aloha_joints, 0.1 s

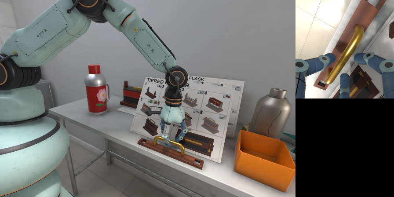R joints 76 47 88 6 44 -66, 128 -555 914, 0 0 -100, 97 -24 0, 38, tips 0 -27 147, 23 13 146, -23 13 146. Torso joints 315. Base. Camera -342 -585 1238, 91 25 -32, 27 -96 3
[1.327, 0.816, 1.533, 0.110, 0.774, -1.159, 0.26, 0.000, -0.027, 0.147, 0.023, 0.013, 0.146, -0.023, 0.013, 0.146, 0.315, 0.000, 0.000, 0.000]

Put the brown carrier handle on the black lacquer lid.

[1.327, 0.815, 1.534, 0.110, 0.772, -1.159, 0.26, 0.000, -0.024, 0.147, 0.021, 0.012, 0.146, -0.021, 0.012, 0.146, 0.315, 0.000, 0.000, 0.000]
